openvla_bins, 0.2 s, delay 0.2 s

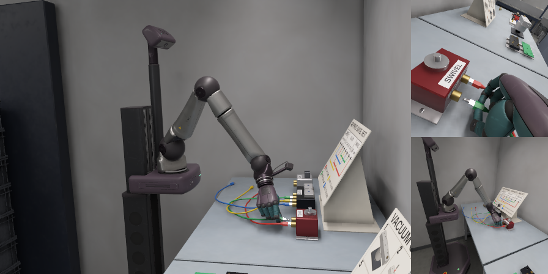R 262 302 1330, 32 95 0, -25 9 -96, 3, tips 18 34 106, 18 57 108, 7 46 61, -10 44 55, -22 42 50. Base. Camera 510, -5 -99 -13

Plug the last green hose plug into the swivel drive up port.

132 128 127 128 126 128 0 128 128 128 128 128 128 128 128 128 128 128 128 128 128 128 128 128 128
